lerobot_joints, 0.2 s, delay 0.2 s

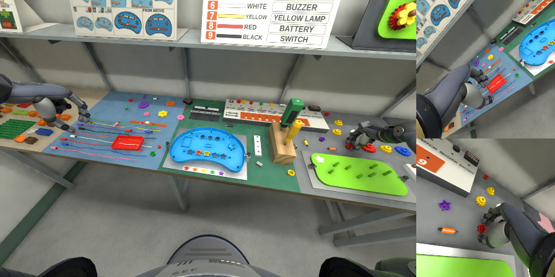R joints 35 76 -39 68 70 -47 16, 535 -655 25, 0 0 -100, 92 -40 0, 28, tips 15 25 124, 24 69 125, 6 68 125, -10 40 66, -21 39 59. L joints 80 91 -51 124 93 -79 22, 418 359 269, 0 0 -100, -97 24 0, 25, tips 16 -26 125, 24 -67 125, 7 -67 126, -10 -40 66, -21 -39 60. Torso joints 606. Base. Head 0 49. Camera 128 0 535, 66 0 -75, 0 -100 0
{"right_j1.pos": 35.2, "right_j2.pos": 75.6, "right_j3.pos": -38.5, "right_j4.pos": 68.5, "right_j5.pos": 70.4, "right_j6.pos": -47.3, "right_j7.pos": 15.5, "right_grip.pos": 29, "right_thumb_x.pos": 15.1, "right_thumb_y.pos": 25.3, "right_thumb_z.pos": 124.4, "right_index_x.pos": 23.6, "right_index_y.pos": 68.5, "right_index_z.pos": 125.3, "right_middle_x.pos": 6.2, "right_middle_y.pos": 68.1, "right_middle_z.pos": 125.4, "right_ring_x.pos": -10.0, "right_ring_y.pos": 40.1, "right_ring_z.pos": 66.4, "right_little_x.pos": -21.1, "right_little_y.pos": 38.7, "right_little_z.pos": 59.4, "left_j1.pos": 80.0, "left_j2.pos": 90.7, "left_j3.pos": -51.4, "left_j4.pos": 124.4, "left_j5.pos": 93.1, "left_j6.pos": -78.8, "left_j7.pos": 21.7, "left_grip.pos": 27, "left_thumb_x.pos": 15.6, "left_thumb_y.pos": -26.2, "left_thumb_z.pos": 124.8, "left_index_x.pos": 23.7, "left_index_y.pos": -66.6, "left_index_z.pos": 125.4, "left_middle_x.pos": 6.6, "left_middle_y.pos": -66.8, "left_middle_z.pos": 125.6, "left_ring_x.pos": -9.7, "left_ring_y.pos": -39.9, "left_ring_z.pos": 65.7, "left_little_x.pos": -21.3, "left_little_y.pos": -39.1, "left_little_z.pos": 59.7, "t1.pos": 606.2, "forward.pos": 0.0, "left.pos": 0.0, "turn_left.pos": 0.0, "pan.pos": 0.0, "tilt.pos": 48.8}

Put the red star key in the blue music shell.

{"right_j1.pos": 34.9, "right_j2.pos": 75.2, "right_j3.pos": -38.6, "right_j4.pos": 68.0, "right_j5.pos": 70.4, "right_j6.pos": -46.8, "right_j7.pos": 15.3, "right_grip.pos": 29, "right_thumb_x.pos": 15.0, "right_thumb_y.pos": 25.1, "right_thumb_z.pos": 124.4, "right_index_x.pos": 23.8, "right_index_y.pos": 67.6, "right_index_z.pos": 125.5, "right_middle_x.pos": 6.2, "right_middle_y.pos": 68.3, "right_middle_z.pos": 125.4, "right_ring_x.pos": -10.3, "right_ring_y.pos": 40.4, "right_ring_z.pos": 66.2, "right_little_x.pos": -20.7, "right_little_y.pos": 38.7, "right_little_z.pos": 59.3, "left_j1.pos": 80.0, "left_j2.pos": 90.7, "left_j3.pos": -51.4, "left_j4.pos": 124.4, "left_j5.pos": 93.1, "left_j6.pos": -78.8, "left_j7.pos": 21.7, "left_grip.pos": 27, "left_thumb_x.pos": 15.7, "left_thumb_y.pos": -25.5, "left_thumb_z.pos": 124.8, "left_index_x.pos": 23.7, "left_index_y.pos": -66.6, "left_index_z.pos": 125.3, "left_middle_x.pos": 6.6, "left_middle_y.pos": -66.3, "left_middle_z.pos": 125.6, "left_ring_x.pos": -9.7, "left_ring_y.pos": -39.8, "left_ring_z.pos": 65.7, "left_little_x.pos": -21.3, "left_little_y.pos": -38.9, "left_little_z.pos": 59.3, "t1.pos": 606.2, "forward.pos": 0.0, "left.pos": 0.0, "turn_left.pos": 0.0, "pan.pos": 0.1, "tilt.pos": 48.6}
